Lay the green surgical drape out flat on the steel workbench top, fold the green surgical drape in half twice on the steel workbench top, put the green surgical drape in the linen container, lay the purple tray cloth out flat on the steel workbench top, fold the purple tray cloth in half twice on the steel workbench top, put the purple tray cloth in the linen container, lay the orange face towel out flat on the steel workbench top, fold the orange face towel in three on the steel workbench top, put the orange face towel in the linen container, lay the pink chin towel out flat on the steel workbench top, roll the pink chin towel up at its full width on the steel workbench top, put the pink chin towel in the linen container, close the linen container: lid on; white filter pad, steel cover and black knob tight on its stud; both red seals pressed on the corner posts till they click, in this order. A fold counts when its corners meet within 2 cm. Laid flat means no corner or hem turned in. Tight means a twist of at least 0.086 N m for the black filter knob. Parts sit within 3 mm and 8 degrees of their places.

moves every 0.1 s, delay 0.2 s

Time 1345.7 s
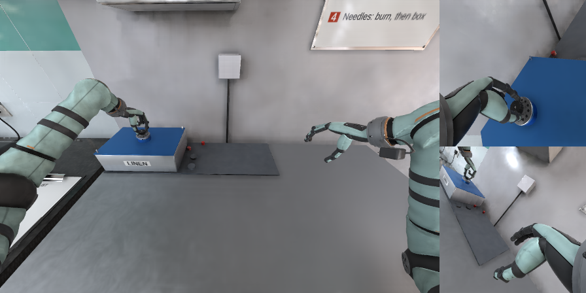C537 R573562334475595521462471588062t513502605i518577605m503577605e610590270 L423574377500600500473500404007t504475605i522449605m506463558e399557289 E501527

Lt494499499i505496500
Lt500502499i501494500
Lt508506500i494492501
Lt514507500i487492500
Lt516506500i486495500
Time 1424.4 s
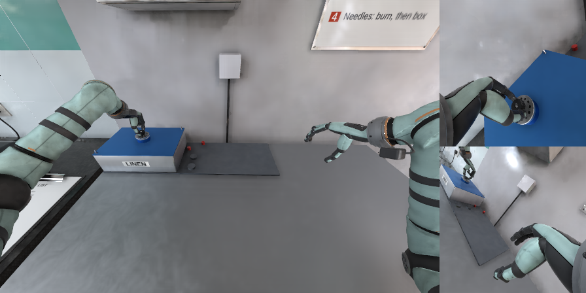C537 R573562334475595521462471588062t513502605i518577605m503577605e610590269 L421575376500600500499500400011t517478604i515445605m506462553e398556287 E501527

hold
L500498499500502500500
L500498499500503500500
Lt496479493
L501498498500502500500
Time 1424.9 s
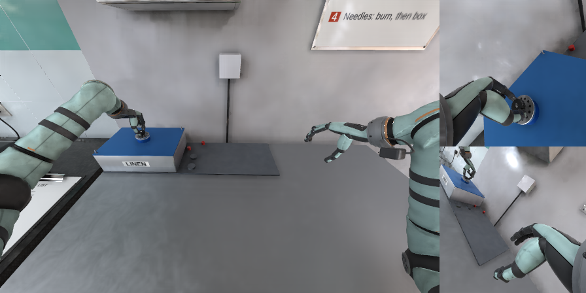C537 R573562334475595521462471588062t513502605i518577605m503577605e610590269 L421575376500600500495500400011t517478604i515445605m506462553e398556287 E501527

L501498499500503500500
L500498499
L500498498500502500500
L501498499500503500500
hold
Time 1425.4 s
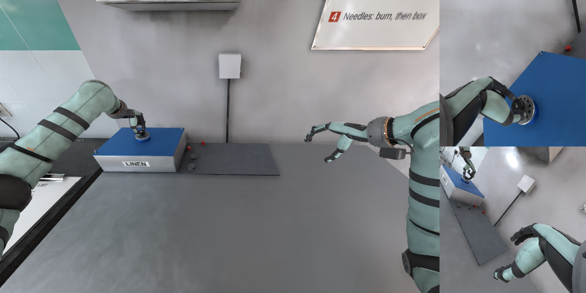C537 R573562334475595521462471588062t513502605i518577605m503577605e610590269 L421575376500600500491500400011t516478604i515445605m506462553e398556287 E501527

L500498498500502500500
L500498499500503500500
L501498499500500500500
hold
hold
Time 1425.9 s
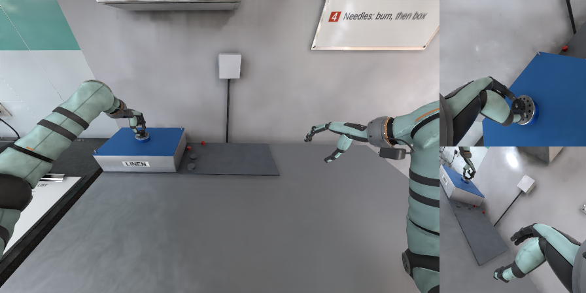C537 R573562334475595521462471588062t513502605i518577605m503577605e610590269 L421575376500600500488500401011t516478604i515445605m506462553e398556287 E501527

hold
Lt495479493
hold
hold
hold
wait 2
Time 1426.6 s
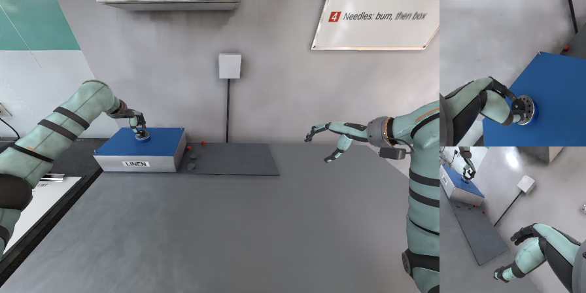C537 R573562334475595521462471588062t513502605i518577605m503577605e610590269 L421575376500600500489500401011t515478604i515445605m506462553e398556287 E501527

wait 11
Lt497476491i502523490
Lt498477492i502522491
Lt498489497i500511497
Lt500501500i499500500
Li499499500
Lt500502500i501498500
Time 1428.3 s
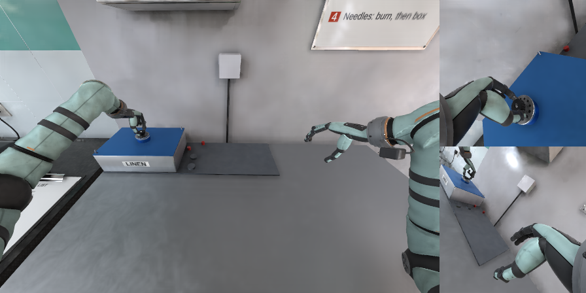C537 R573562334475595521462471588062t513502605i518577605m503577605e610590269 L421575377500600500489500401012t515478605i515445605m506462553e398556287 E501527

Lt500502500i501498500
Lt499503500i500497500
Lt500502500
Lt499500500i499500500m500501502
Lt499505500i499495500m500500505
Lt498508500i498491500m500500505
Lm500500505
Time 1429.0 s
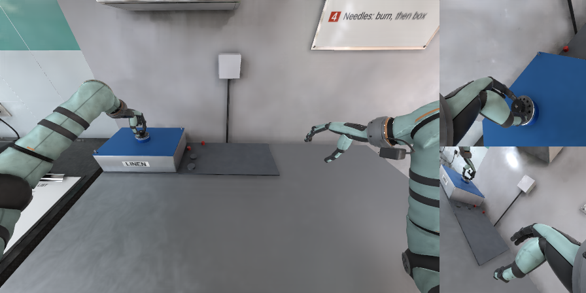C537 R573562334475595521462471588062t513502605i518577605m503577605e610590269 L422575376500600500489500401018t515482605i515441606m506463554e398556287 E501527

Lm500500505
Lm500501504
Li500499500
hold
hold
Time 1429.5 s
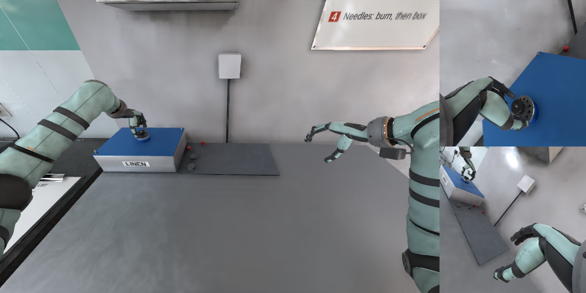C537 R573562334475595521462471588062t513502605i518577605m503577605e610590269 L422575376500600500489500401030t513490605i513432606m506463561e398556287 E501527

L500498498
L500493498
L500487499
L500483499500501501500
L503483499501503502500
L514488502502507505500
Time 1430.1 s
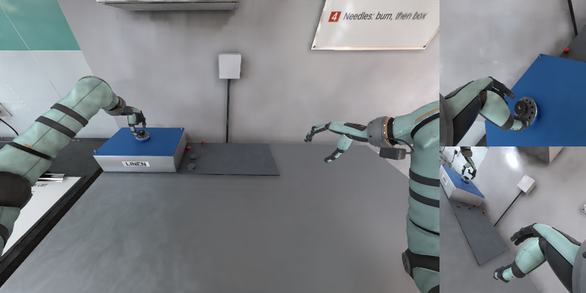C537 R573562334475595521462471588062t513502605i518577605m503577605e610590269 L421571376500600500488499401030t513490605i513432606m506464562e399554288 E501527

L526492507502510508500
L537495511502512509500
L544497513503513510500t500498500i500501500
L544497512503512509500t500499500
L541498510503511508500t500498500i500502500
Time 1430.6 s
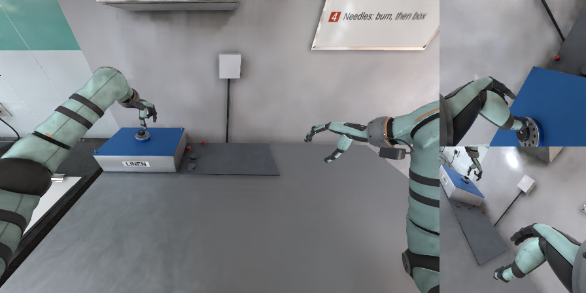C537 R573562334475595521462471588062t513502605i518577605m503577605e610590269 L436568382486599505470500405030t513490605i513432606m506464562e410551295 E501527

L540501509504510507500t500495500i500504500
L540503508504508506500t500498500i500502500
L539504508504508506500t499495499i500505499
L539506508505509507500t500491499i501510499m500500498
L536508508505509507500t500499500i500502500m500500501
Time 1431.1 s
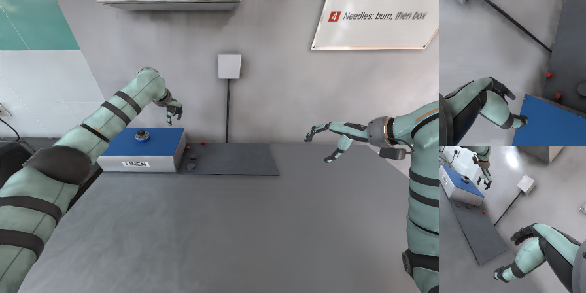C537 R573562334475595521462471588062t513502605i518577605m503577605e610590269 L457569388475596513454500411025t513487605i513435606m506464562e423550300 E501527

L532509508504508506500t500500501m500500501
L529514508503507504500
L525519508503507503500i499500500
L521525507503507502500t500495499i500506499m500500499
L516531505502506502500t500498500i500501500m499500500
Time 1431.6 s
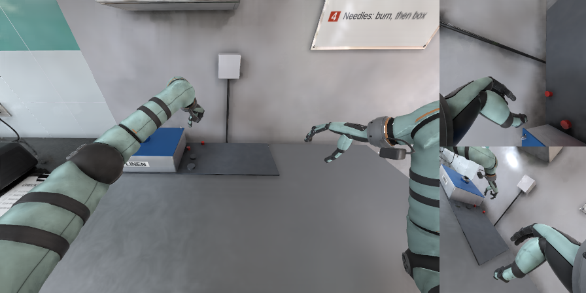C537 R573562334475595521462471588062t513502605i518577605m503577605e610590269 L475575394467591523441499419020t513484605i513438605m506464563e439551303 E501527

L508529502
L502525499501501500500t500501500
L499522498
L499520498
L499515498
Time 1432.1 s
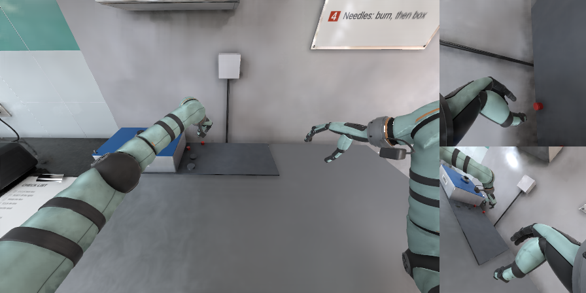C537 R573562334475595521462471588062t513502605i518577605m503577605e610590269 L481591397466590528436500423018t513482605i513439605m505464562e446557303 E501527

L499508498
hold
hold
hold
hold
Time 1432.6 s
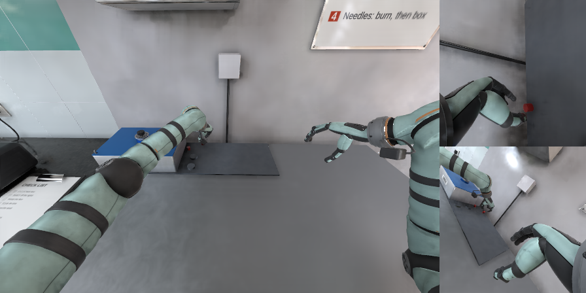C537 R573562334475595521462471588062t513502605i518577605m503577605e610590269 L481597397466590528436500423018t513482605i513439605m505464562e447560302 E501527

hold
L497498497
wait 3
L499499497
L499500497
L499501498t500499500i500501500
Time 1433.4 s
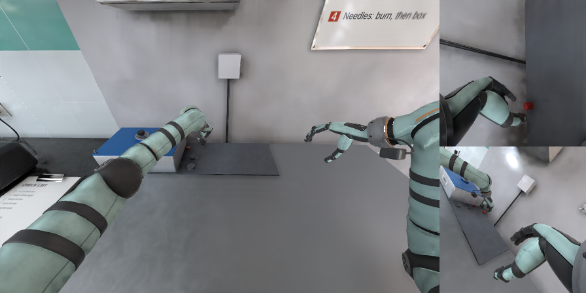C537 R573562334475595521462471588062t513502605i518577605m503577605e610590269 L481597397466590528436500423018t513482605i513439605m505464562e446561302 E501527

L499503498
L499504498m501500500
L499504498
L499503498
L499503498
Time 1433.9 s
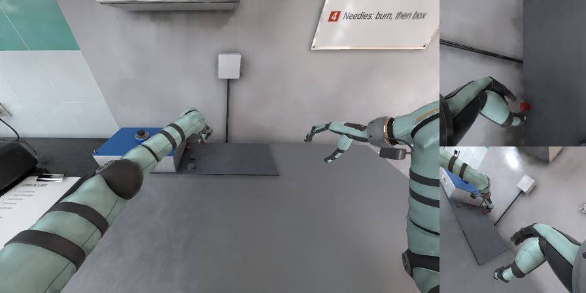C537 R573562334475595521462471588062t513502605i518577605m503577605e610590269 L481599397466590528436500423017t513481605i513440605m505464562e446562302 E501527

L499504497
L499504497
L498503498
L498502498
L499501497
